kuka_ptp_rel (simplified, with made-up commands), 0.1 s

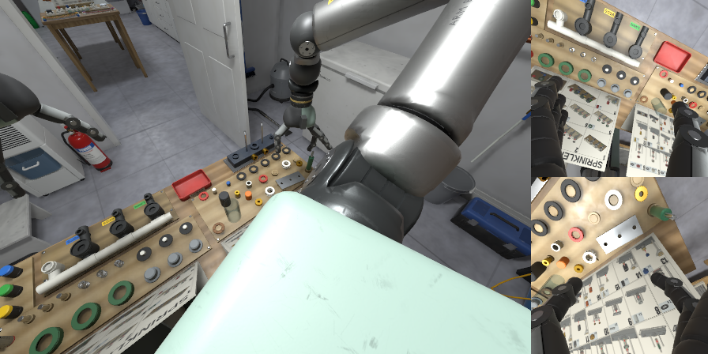R joints 20 131 -39 127 -58 30 -105, 262 -507 188, -8 10 -99, -79 -61 0, 85, tips 0 -56 145, 23 102 129, 0 46 147, -23 102 129. L joints 133 -14 -121 57 -83 57 -118, 556 -67 363, 0 0 -100, 0 -100 0, 126, tips 0 76 145, 23 -74 147, 0 -74 147, -23 -74 147. Torso joints 731. Camera 94 -67 622, 33 -52 -79, -84 -54 0

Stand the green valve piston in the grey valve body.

R: PTP_REL {A1 0.68, A2 0.12, A3 -2.29, A4 -1.45, A5 0.36, A6 -0.63, A7 1.50}
R: GRIP(66.8)
R: SET_thumb({thumb_x 0.0, thumb_y 2.4, thumb_z 0.2})
R: SET_middle({middle_x 0.0, middle_y -4.0, middle_z 0.3})
L: PTP_REL {A1 -0.02, A2 -0.02, A3 -0.05, A4 -0.05, A5 0.01, A6 0.04, A7 -0.04}
